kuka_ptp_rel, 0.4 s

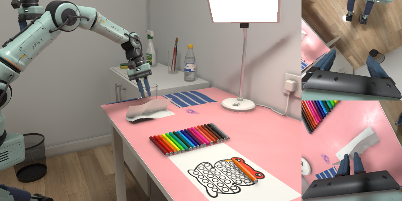R joints 8 30 -19 72 -26 60 -35, 392 -481 98, -7 -31 -95, -39 88 -26, 16. L joints -46 20 2 74 -21 93 46, 296 -27 334, 0 0 -100, 0 100 0, 94. Torso joints 243. Camera -572 -891 425, 88 36 -32, 37 -93 -3

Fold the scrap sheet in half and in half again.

R: PTP_REL {A1 11.09, A2 4.01, A3 8.23, A4 -11.85, A5 10.99, A6 9.55, A7 -24.65}
R: GRIP(12.2)
L: PTP_REL {A1 0.01, A2 -0.08, A3 0.00, A4 0.09, A5 0.01, A6 -0.03, A7 -0.01}
